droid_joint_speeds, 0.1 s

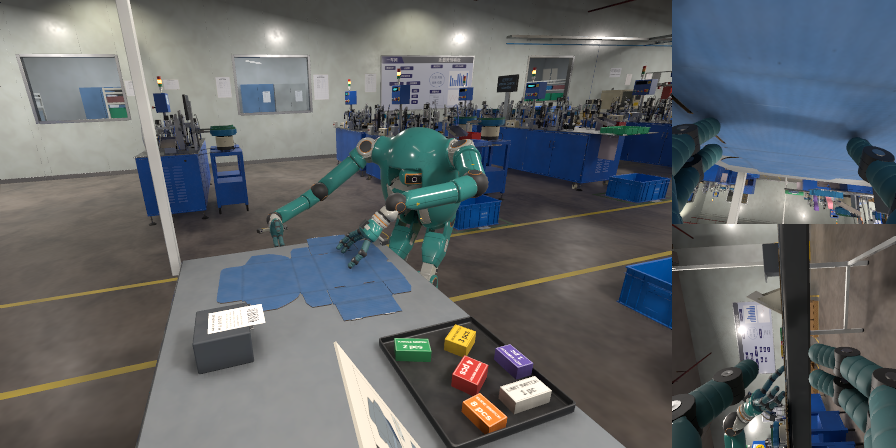R joints 58 44 -14 48 143 -54 77, 711 -263 800, 63 78 0, 0 0 -100, 40, tips 0 -29 146, 12 28 146, -12 28 146. L joints 95 50 -67 70 86 -39 -90, 742 90 822, 52 -49 -70, 64 77 -7, 100, tips 0 59 145, 12 -58 147, -12 -58 147. Torso joints 381. Base. Camera 1604 712 1304, -75 -58 -33, -60 80 -3

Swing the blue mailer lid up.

[-0.01, 0.00, 0.00, 0.02, 0.00, 0.01, 0.00, 0.68, 0.000, 0.000, 0.000, 0.000, 0.000, 0.000, 0.000, 0.000, 0.000, -0.03, 0.12, -0.04, 0.29, -0.18, 0.03, 0.28, 0.20, 0.000, 0.000, 0.000, 0.000, 0.000, 0.000, 0.000, 0.000, 0.000, 0.000, 0.000, 0.000, 0.00]
